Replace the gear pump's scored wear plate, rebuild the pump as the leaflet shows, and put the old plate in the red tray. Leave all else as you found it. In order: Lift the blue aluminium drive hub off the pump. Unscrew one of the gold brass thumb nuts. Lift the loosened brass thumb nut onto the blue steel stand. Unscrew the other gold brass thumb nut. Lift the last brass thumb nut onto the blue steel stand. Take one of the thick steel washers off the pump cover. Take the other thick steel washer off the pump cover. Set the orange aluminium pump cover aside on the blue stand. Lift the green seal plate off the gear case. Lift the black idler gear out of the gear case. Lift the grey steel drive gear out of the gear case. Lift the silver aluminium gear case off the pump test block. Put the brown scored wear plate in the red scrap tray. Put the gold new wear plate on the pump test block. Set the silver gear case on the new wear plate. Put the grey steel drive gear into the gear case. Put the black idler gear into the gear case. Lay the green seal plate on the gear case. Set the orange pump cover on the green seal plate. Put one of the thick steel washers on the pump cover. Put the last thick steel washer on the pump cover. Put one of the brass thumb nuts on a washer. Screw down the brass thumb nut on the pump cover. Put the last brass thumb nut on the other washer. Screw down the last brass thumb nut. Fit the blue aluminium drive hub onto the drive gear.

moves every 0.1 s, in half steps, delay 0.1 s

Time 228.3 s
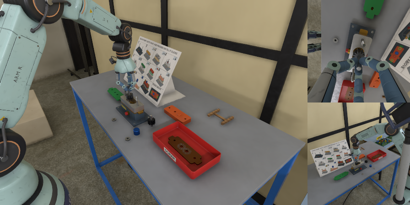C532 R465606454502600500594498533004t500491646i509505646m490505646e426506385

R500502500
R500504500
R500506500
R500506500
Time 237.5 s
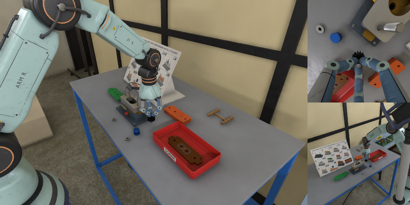C532 R491622425500600500575500566004t500489646i509505646m492505646e440508377

R500496500
hold
hold
hold
R496488504500502500500
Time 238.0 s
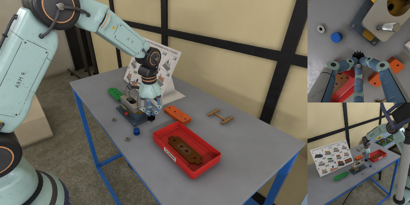C532 R491622425499600500575500566004t500489646i509505646m492505646e440508377

R492474509500506500500
R483454517500510500500
R474434525500514500500
R471418530500518500500
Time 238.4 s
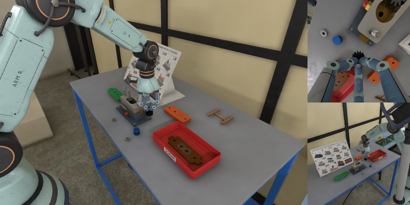C532 R488615428500600500579500562004t500489646i509505646m492505646e437506376

R467412535500522500500
R464416538500524500500
R460426542500524500500
R454460548501528501500
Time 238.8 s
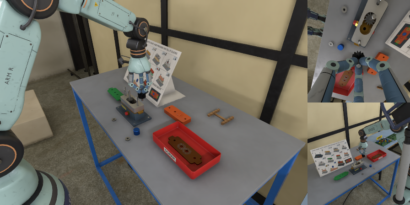C532 R480595437500600500589500546004t500489646i509505646m492505646e428501374

R453502552501530501500
R460542545500526500500
R470564535500520500500
R481562520501514501500
